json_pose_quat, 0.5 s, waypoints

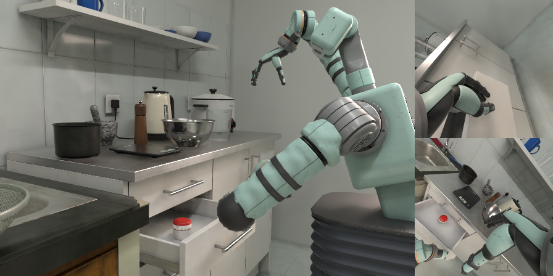R 403 -43 1109, 0 0 -100, 100 0 0, 81, tips 13 -10 103, 18 89 104, 3 89 105. L 446 -63 670, 26 -3 -97, -49 86 -16, 13, tips 13 -26 105, 17 -52 106, 4 -52 105. Camera 16 1022 1056, 49 -86 -12, -87 -50 2
{"right": {"position": [0.403, -0.043, 1.109], "rotation": [0.000, 0.707, 0.708, -0.001], "gripper": 0.081, "thumb": [0.013, -0.010, 0.103], "index": [0.018, 0.089, 0.104], "middle": [0.003, 0.089, 0.105]}, "left": {"position": [0.446, -0.063, 0.670], "rotation": [0.120, -0.261, 0.957, -0.050], "gripper": 0.013, "thumb": [0.013, -0.026, 0.105], "index": [0.017, -0.052, 0.106], "middle": [0.004, -0.052, 0.105]}}

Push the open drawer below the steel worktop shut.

{"right": {"position": [0.403, -0.043, 1.108]}, "left": {"position": [0.552, -0.062, 0.669], "rotation": [0.250, -0.358, 0.893, -0.106], "gripper": 0.014, "middle": [0.003, -0.054, 0.105]}}
